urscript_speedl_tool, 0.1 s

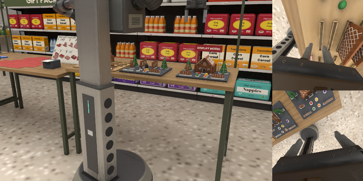R 366 37 1540, 0 100 0, 76 0 -65, 110. L -374 359 2005, 16 98 -13, 60 1 80, 34. Base. Camera 1285, 0 31 95, 100 0 0

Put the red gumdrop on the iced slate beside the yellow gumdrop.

speedl(in_tool([0.000, 0.000, 0.000, 0.00, 0.00, 0.00]), a=5) # right
rq_move(0) # right
speedl(in_tool([0.231, -0.036, -0.051, -0.01, -0.07, 0.07]), a=5) # left
rq_move(175) # left
set_base([0.000, 0.000, 0.00])
